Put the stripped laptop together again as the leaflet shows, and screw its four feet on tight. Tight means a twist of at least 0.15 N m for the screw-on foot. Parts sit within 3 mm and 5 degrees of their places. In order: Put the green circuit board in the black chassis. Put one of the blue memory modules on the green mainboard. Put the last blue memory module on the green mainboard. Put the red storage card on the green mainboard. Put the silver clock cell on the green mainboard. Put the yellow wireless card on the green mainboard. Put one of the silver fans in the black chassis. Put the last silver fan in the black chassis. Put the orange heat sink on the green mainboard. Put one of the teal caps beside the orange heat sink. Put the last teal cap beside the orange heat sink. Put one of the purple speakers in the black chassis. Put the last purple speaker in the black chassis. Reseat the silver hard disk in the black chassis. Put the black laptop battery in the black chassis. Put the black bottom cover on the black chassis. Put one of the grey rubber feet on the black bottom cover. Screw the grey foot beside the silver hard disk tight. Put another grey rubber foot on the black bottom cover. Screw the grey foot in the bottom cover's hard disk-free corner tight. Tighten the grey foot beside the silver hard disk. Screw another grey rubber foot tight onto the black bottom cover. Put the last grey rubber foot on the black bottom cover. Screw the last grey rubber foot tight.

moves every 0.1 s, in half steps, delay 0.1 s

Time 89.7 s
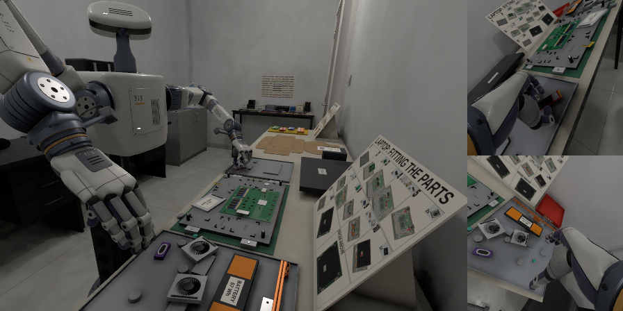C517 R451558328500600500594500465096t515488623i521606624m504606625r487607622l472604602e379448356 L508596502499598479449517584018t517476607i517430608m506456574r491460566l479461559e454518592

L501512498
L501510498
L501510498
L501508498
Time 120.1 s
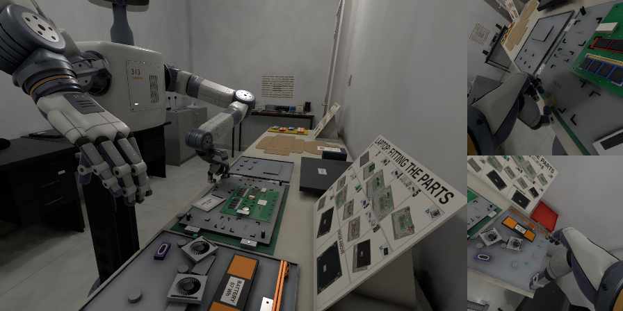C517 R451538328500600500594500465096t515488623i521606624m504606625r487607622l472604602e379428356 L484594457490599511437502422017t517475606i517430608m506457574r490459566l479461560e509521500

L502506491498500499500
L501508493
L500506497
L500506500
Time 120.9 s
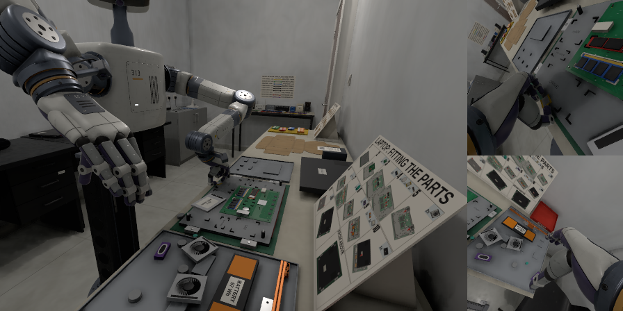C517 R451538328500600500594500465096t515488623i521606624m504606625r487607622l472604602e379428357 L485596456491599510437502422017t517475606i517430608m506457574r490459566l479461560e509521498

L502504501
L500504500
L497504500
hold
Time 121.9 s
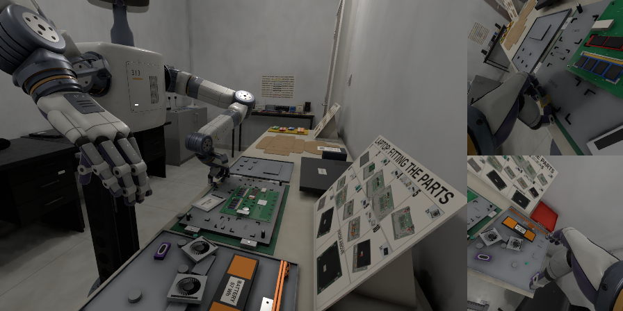C517 R451538328500600500594500465096t515488623i521606624m504606625r487607622l472604602e379428356 L485597456491599510437502422017t517476607i517430608m506457574r490459566l479461560e509522498

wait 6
Lt500499500
hold
hold
Lt501495500i501505501
Li501505500
L500502500i501505500
Li500505500
Lt500499500i500505500
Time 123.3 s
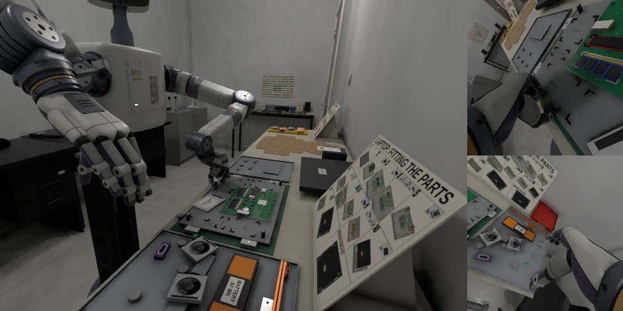C517 R451538328500600500594500465096t515488623i521606624m504606625r487607622l472604602e379428356 L485597456491599510437502422010t518471607i518436608m506457574r490459566l479461560e509522498

Lt500498500i500505500
Lt500501499i500501499r500500499
Lt500498498i500503498m500500498r500500497l500500498
Lt500497498m500500497l500500497
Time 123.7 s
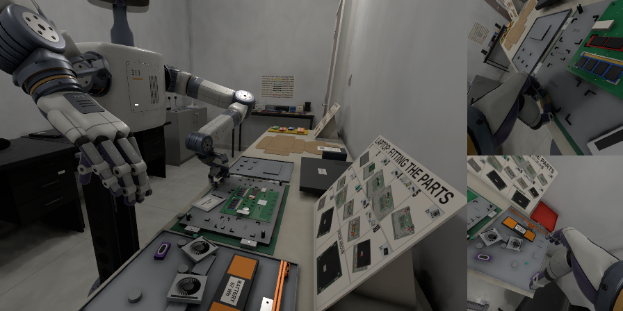C517 R451538328500600500594500465096t515488623i521606624m504606625r487607622l472604602e379428356 L485597456491599510437502422009t517471606i518438607m506457574r490459565l479461559e509522498

Lt500496499m500500497r500500497
Lt500497499i501504499m500500497r500500497l501500497
L502498501m500500497
L502494501m500500497r500500497l500499498
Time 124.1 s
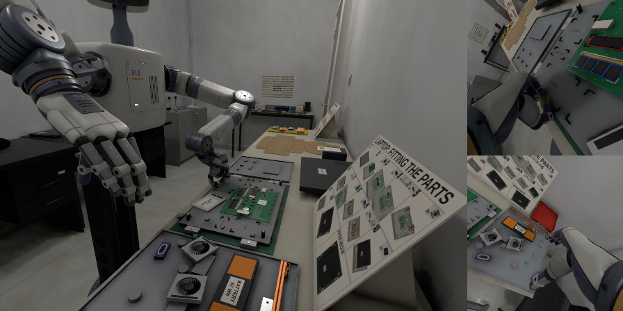C517 R451538328500600500594500465096t515488623i521606624m504606625r487607622l472604602e379428356 L485597456491599510437502422008t518470606i518437608m506457570r491460561l479461556e509522498

L502486501m500500497l500500498
L500480500m500500497r499499497l500499498
L503480497500506500500
L509486492500518500500i500505498m500499498l500499499e506466487
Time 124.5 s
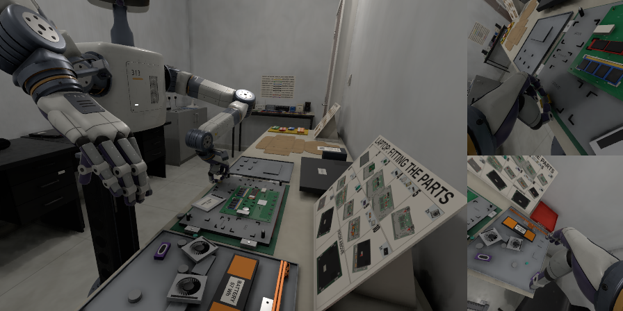C517 R451538328500600500594500465096t515488623i521606624m504606625r487607622l472604602e379428356 L485593456491599510436502423008t518470607i518437608m507457566r490459558l479460553e509520498

L517490486500532500500e508452478
L522488480500544500500
L522488477500552500500
L519492474500554500500
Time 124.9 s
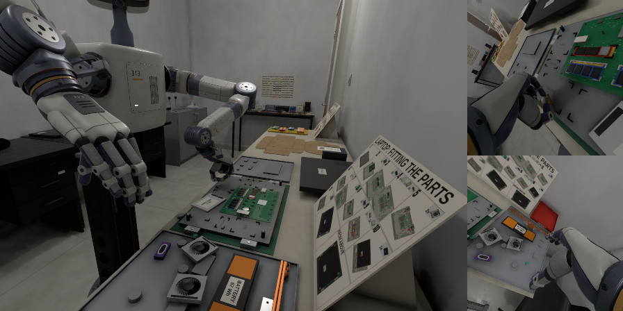C517 R451538328500600500594500465096t515488623i521606624m504606625r487607622l472604602e380428357 L489591452494599513416502445008t518470607i518437608m506456565r490459558l479459553e511511495

L516498472500556500500
L512500471500556500500
L512500473500554500500
L512500473500554500500
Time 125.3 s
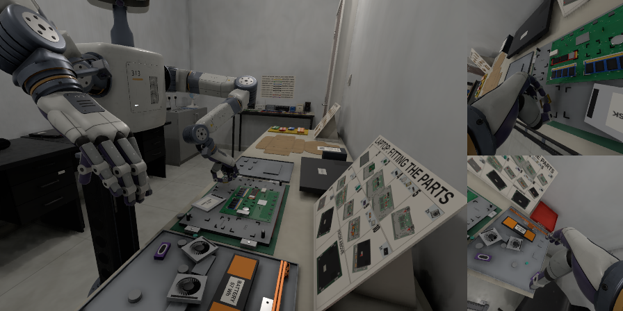C517 R451538328500600500594500465096t515488623i521606624m504606625r487607622l472604602e380428357 L493591446500599514401502483008t518470607i518437608m506456565r490459558l479459553e511505494

L515500473500556500500
L514502475500556500500
L512502473497554500500e502468510
L512500473497554500500
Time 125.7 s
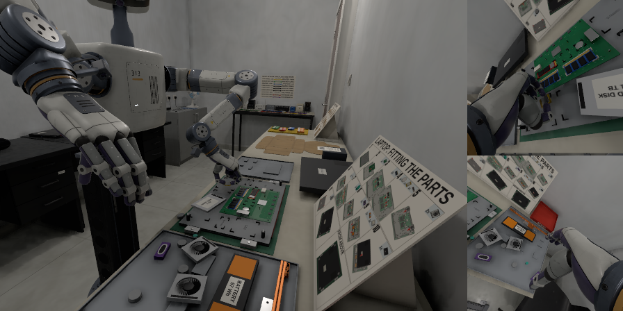C517 R451538328500600500594500465096t515488623i521606624m504606625r487607622l472604602e379428357 L496591441505599513403502524008t518470607i518437608m506456565r490459558l479459553e512499496

L512500473500556500500e506492536
L513502472500554500500e509510552
L516502472499554502500e506508549
L522500471499556502500e504502551
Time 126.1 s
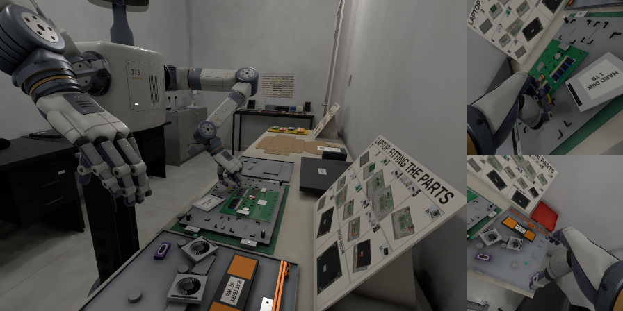C517 R451538328500600500594500465096t515488623i521606624m504606625r487607622l472604602e379428356 L499591435510599511421501561008t518470607i518437608m506456565r490459558l479459553e513499504

L523498470497554500500
L523498467497554500500e501494533
L521500466499554502500e502494525
L522500468499554502500
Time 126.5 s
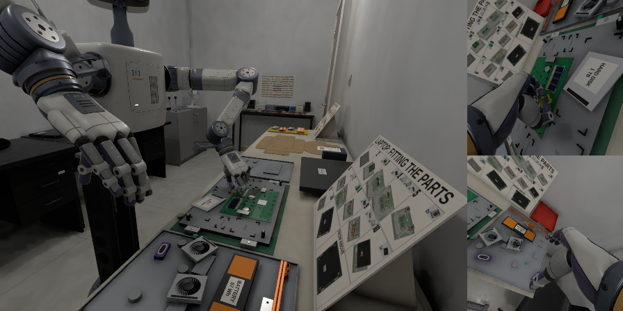C517 R451539328500600500594500465096t515488623i521606624m504606625r487607622l472604602e380428357 L503591428513599506451501587008t518470607i518437608m506456565r490459558l479459553e513497510

L523498470499556502500e499486507
L522500468499556502500
L520500464499554502500
L521500463500554500500
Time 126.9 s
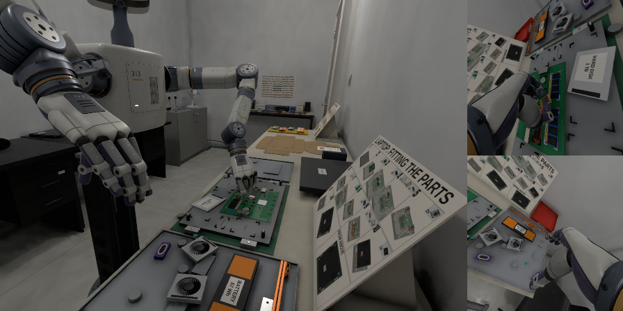C517 R451538328500600500594500465096t515488623i521606624m504606625r487607622l472604602e380428357 L508591421514599500490501599008t518470607i518437608m506456565r490459558l479459553e513491507

L520502467500552500500
L520506473499548502500
L515512479499540502500e485480437
L509516486499528502500
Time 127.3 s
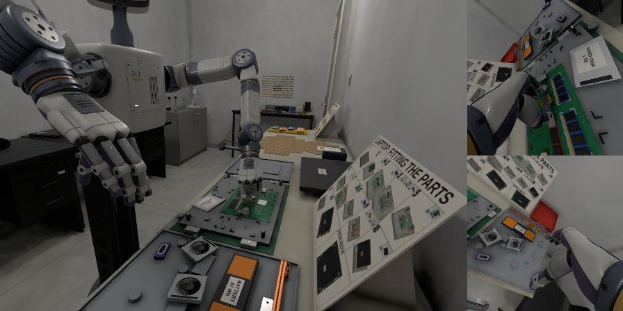C517 R451538328500600500594500465096t515488623i521606624m504606625r487607622l472604602e380428357 L512592414513599495524502597008t518470607i518437608m506456565r490459558l479459553e509482491

L504518495500518500500
hold
Lt500499499i501504498r500499500
Lm500500501
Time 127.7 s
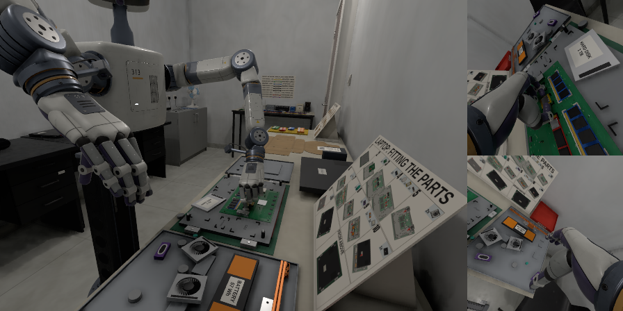C517 R451538328500600500594500465096t515488623i521606624m504606625r487607622l472604602e379428356 L513595414512599494532502595008t518470607i518438608m506456565r490459558l479459553e509483489

Lt499499499r500500501l500500501
Lm500500502
hold
hold
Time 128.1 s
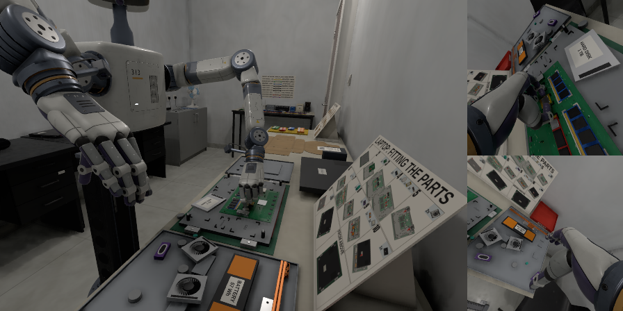C517 R451538328500600500594500465096t515488623i521606624m504606625r487607622l472604602e379428356 L513595414512599494532502595008t517470607i518438608m506456567r490459559l478459554e509483489

hold
L499500502500502500500
hold
L502502501500502500500
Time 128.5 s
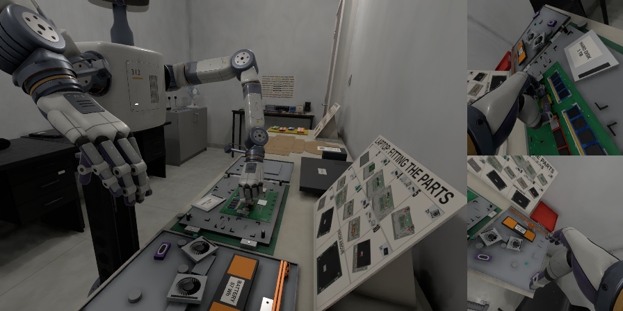C517 R451538328500600500594500465096t515488623i521606624m504606625r487607622l472604602e379428356 L513595414512599494533502594008t517470607i518438608m506456567r490459559l478459554e509483489

L502502501
L499504502
L499504502
L500504500t500499499i500503499r500500501
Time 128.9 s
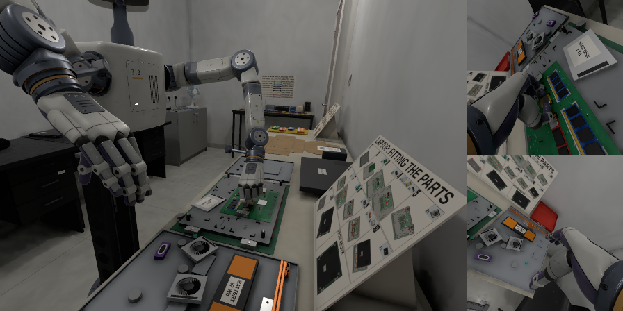C517 R451538328500600500594500465096t515488623i521606624m504606625r487607622l472604602e379428356 L513595414512599494533502594008t517470607i518438608m506456567r490459559l478459554e509484489

L500504500m500500501l501501501
L500500500
hold
hold
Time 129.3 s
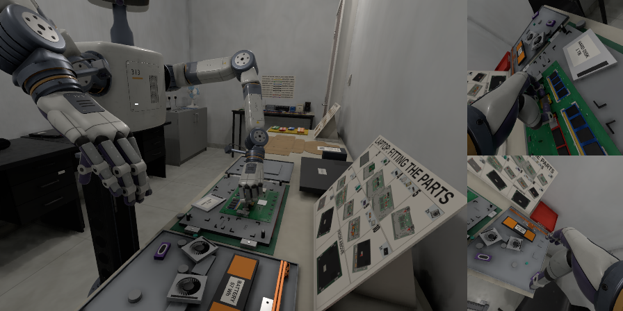C517 R451538328500600500594500465096t515488623i521606624m504606625r487607622l472604602e379428356 L513595414512599494533502594008t517470607i518438608m506456568r490459560l479460555e509484489

Lm500500499
Lr500500499
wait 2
L500500500500498500500l500499499
L499500502500494500500
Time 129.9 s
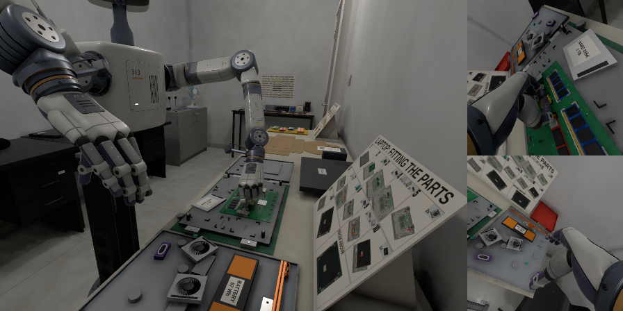C517 R451538328500600500594500465096t515488623i521606624m504606625r487607622l472604602e379428356 L513595414512599494533502594008t517470607i518438608m506456567r490459560l479460554e509484489

L499500502500492500500i501504498
hold
Li500502499
Lt500501500i499500500
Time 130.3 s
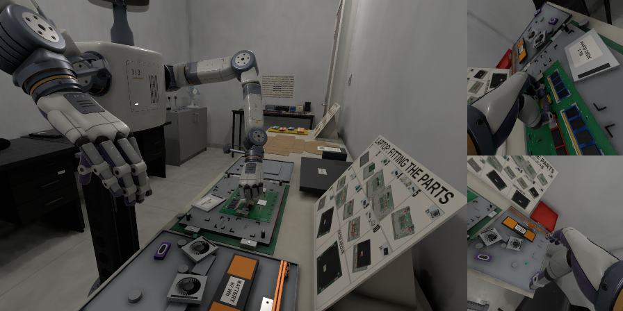C517 R451538328500600500594500465096t515488623i521606624m504606625r487607622l472604602e379428356 L513595414513599494530502596008t517470607i518438608m506456567r490459559l478459554e510484490

Lt500503500i500497500
Lt500505501i500495500
Lt500505501i499495500
Lt500502500m500500501r500500501l500500501
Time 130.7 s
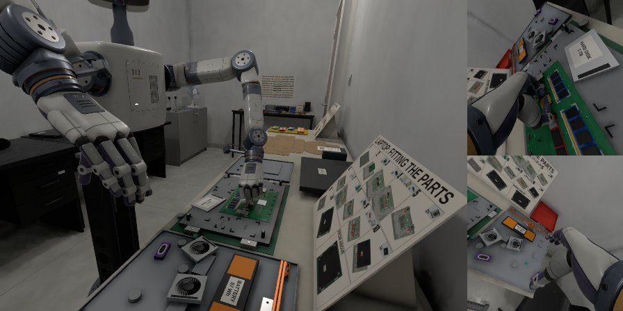C517 R451538328500600500594500465096t515488623i521606624m504606625r487607622l472604602e379428356 L513595414512599494530502596014t517474607i518434608m506456567r490459559l478459554e510484490

Lt500500499m500501504r500500502l500502503
Lt500499499i500499500m500501505
L501498498m500500505r500500502l501501503
L501494498r500500502
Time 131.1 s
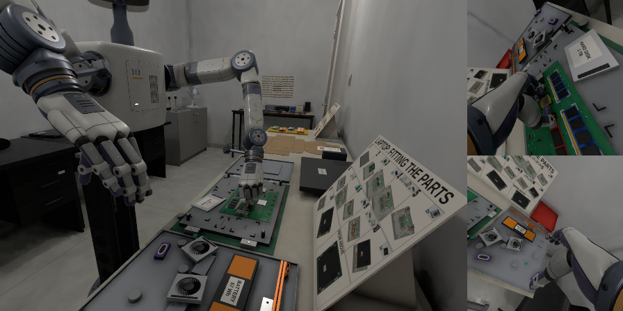C517 R451538328500600500594500465096t515488623i521606624m504606625r487607622l472604602e379428356 L513595415512599494530502596016t517475607i517432608m506457571r490459561l478461556e510484490

L500490500m500500502r500500502l501500502
L500490500r500500502l500500502
L503492500r500500502
hold
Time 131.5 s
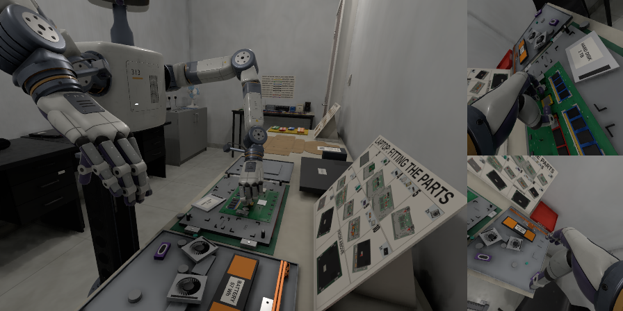C517 R451538328500600500594500465096t515488623i521606624m504606625r487607622l472604602e379428356 L513593414513599494530502596016t517475606i517432608m506457574r490459564l479461559e509482490

Lr500501501
Lr500501501
hold
Lr500500501
Lt500499500i500501500
L500500500499500502500t501495500i501505500
L499500502
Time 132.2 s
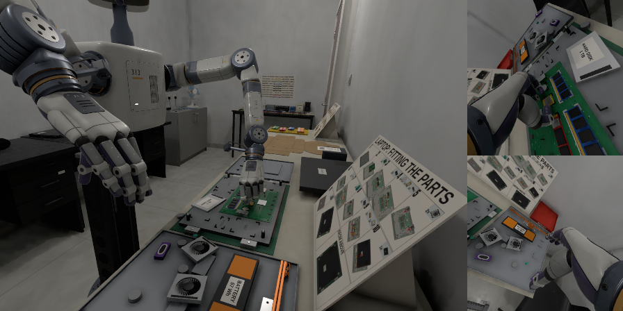C517 R451538328500600500594500465096t515488623i521606624m504606625r487607622l472604602e379428356 L513593414512599494530502595013t517473606i517433608m506457574r490460566l479461559e509482490

L499500502496500502500i500505500
L500502500493500502500t500498500i500505500
L502504501i501505500
L502504501497500500500t500498500i501505500
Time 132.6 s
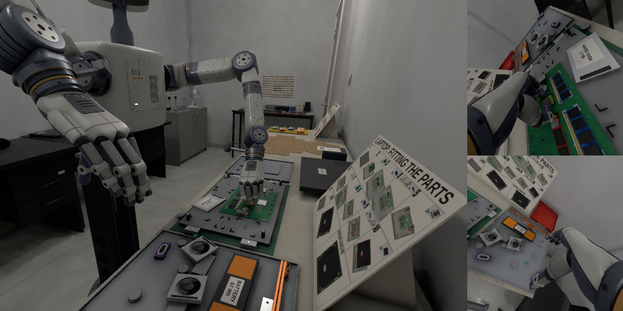C517 R451538328500600500594500465096t515488623i521606624m504606625r487607622l472604602e379428356 L513594414511599491530506595006t518469607i518440608m507457574r490460566l479461559e511485493

Lt500497500i500504500
L500504500t500496500
L498504499t500496500i500501500
L500506500t500496500
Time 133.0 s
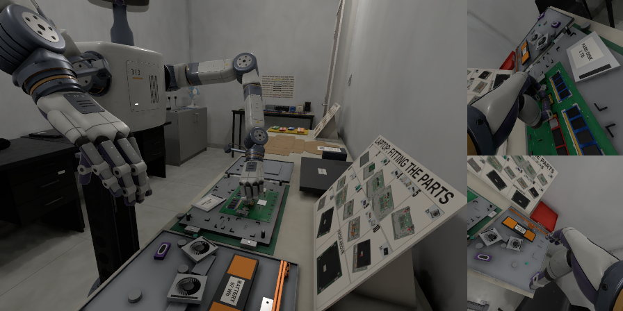C517 R451538328500600500594500465096t515488623i521606624m504606625r487607622l472604602e379428356 L513594414511599490529506595000t518465607i518443608m507457574r490460566l479461559e511486494

L500504500t500501499i500501499
L498504499t500499498i500503498m500500499r500500498l500500499
L498504499t500498498i501504498m500500497r500500497l501500497
L501506498m500500497r500500497
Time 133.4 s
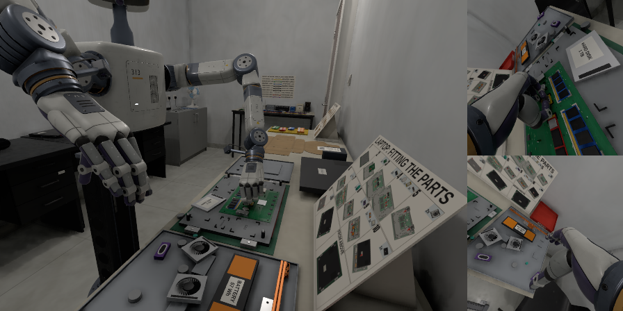C517 R451538328500600500594500465096t515488623i521606624m504606625r487607622l472604602e379428356 L513595414511599490529506595000t518463605i519446606m507457572r490460564l479461558e511487494

Lm500500497r500500497l501499497
L498504499m500500497r500500497
L497504500m500500497r500500497l500500498
Lm500500497r500500497l500500498
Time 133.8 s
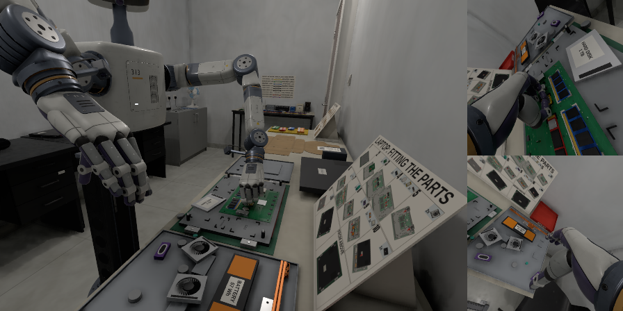C517 R451538328500600500594500465096t515488623i521606624m504606625r487607622l472604602e379428356 L513595414511599490529506595000t518462604i520447605m507457568r490460561l479460555e511487493

L499506502m500500497r500499498
L499508502t500500501i499499501m500499498l500499499
hold
L499510502m500500501
hold
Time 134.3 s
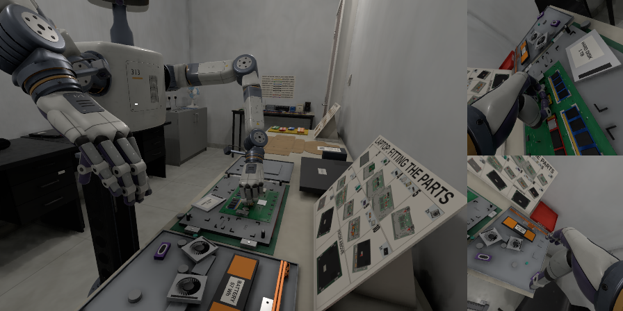C517 R451538328500600500594500465096t515488623i521606624m504606625r487607622l472604602e379428356 L513595414511599490529506595000t517461604i519447605m507456566r490459559l479459553e511487494

L500500500t501501501l500500501
Lr500500501
Lm500500501
hold
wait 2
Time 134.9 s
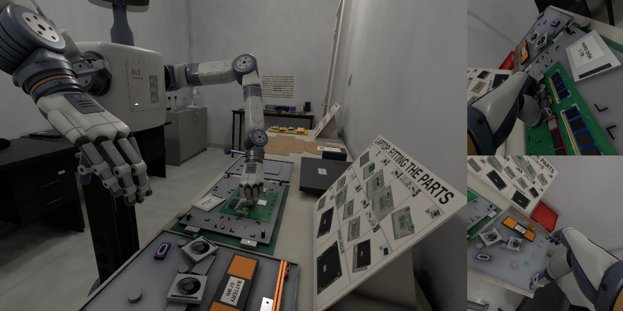C517 R451538328500600500594500465096t515488623i521606624m504606625r487607622l472604602e379428356 L513595414511599490529506595000t518462605i519447606m507456567r490459560l478459554e511487493

L499480502
L500458503t500501501i500498501m500500502r500500502l500500501
L506444515t499503501i499495501m500501503l500500503
L510444535502498501500t500506501i499492501m500502504l501501505
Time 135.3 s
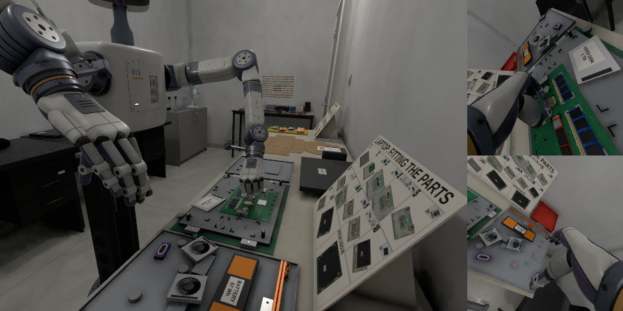C517 R451538328500600500594500465096t515488623i521606624m504606625r487607622l472604602e379428356 L513588415511599490529506595000t518463606i519444607m507457569r490459561l478460555e510480495

L518458562502496504500t500507502i499492501m500501504r500500502l501502503e499458557
L524476583503494505500t500505500i499494500l500501503e504480582
L527488591503492505500t499504500i499496500m499498503r500500502l500500501e505494593
L529488590503492505500t499505500i499495500r499500502e501498592
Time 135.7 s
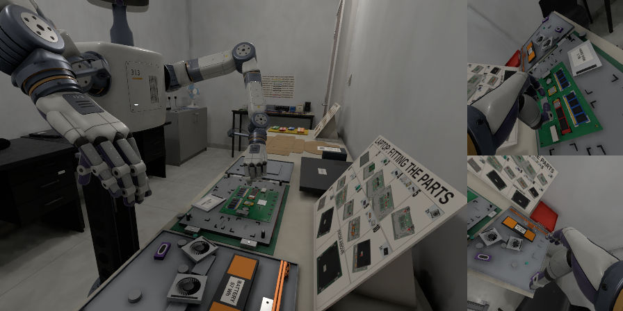C517 R451538328500600500594500465096t515488623i521606624m504606625r487607622l472604602e379428356 L517582431509599492525505597008t518470606i518436608m506457573r490459563l479461559e510474511

L529488590503494503500e495502593
L529488590503494503500t500505500i500495500r500500502e489504593
L530488588505494504500i500497500r500501501e485504589
L529488587505494504500t499505500i499496500e481506584
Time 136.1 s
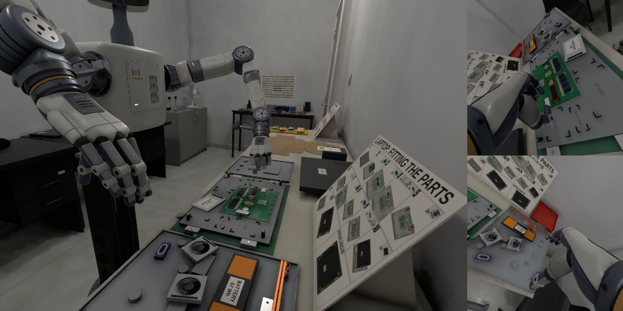C517 R451538328500600500594500465096t515488623i521606624m504606625r487607622l472604602e379428356 L523579450507600494520504598017t517476606i517430608m506456575r490459566l479461560e508475531

L529486587505492504500i499497500e477506583
L530484591503492505500t499505500i499495500
L527488591503494505500t500503500e467510579
L525490592505494504500t500504500i500496499e464520580
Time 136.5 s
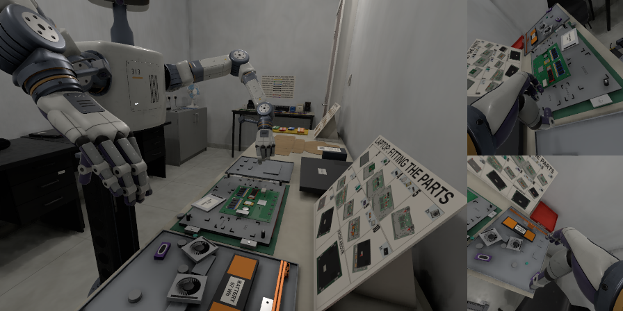C517 R451539328500600500594500465096t515488623i521606624m504606625r487607622l472604602e379428356 L529576470504600497515503599025t516481606i516425608m506456575r490460566l479461560e502477548

L524490589503494503500i500497500e460528581
L526490587503494503500t499504502i499496502e459534576
L525492582503494505500e461538564
L523494569505494504500t499503502i499498502e466534550
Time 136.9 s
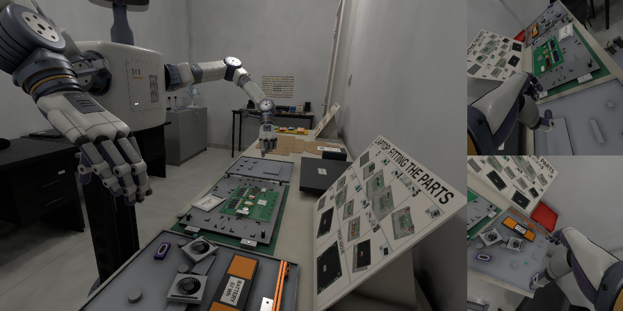C517 R451538328500600500594500465096t515488623i521606624m504606625r487607622l472604602e379428356 L534574488501600499510501599032t515485608i515421609m506456575r490460566l479461560e493484564

L517496554503494503500
L510496535t500501501e482522524
L506494518
hold
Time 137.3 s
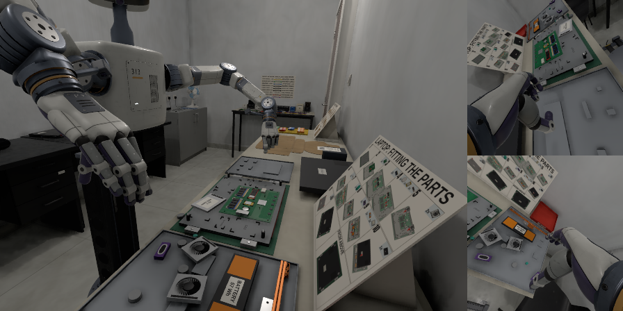C517 R451538328500600500594500465096t515488623i521606624m504606625r487607622l472604602e379428355 L536573497500600500508500600034t515487609i515420610m506456575r490460566l479461560e489489570

hold
hold
hold
Rr500499500
Ri501500500m501500500r500480501l501492504
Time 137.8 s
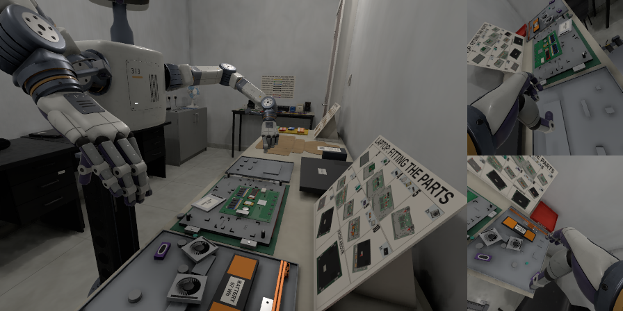C517 R451538328500600500594500465096t515488623i521606624m504606625r487606622l472604602e379428355 L536573497500600500508500600034t515487609i515420610m506456575r490460566l479461560e489488570

Ri502500500m502500500r501448487l503463506
Ri502500500r502438457l507439486
Rr502460447l506448460
Rl504475456
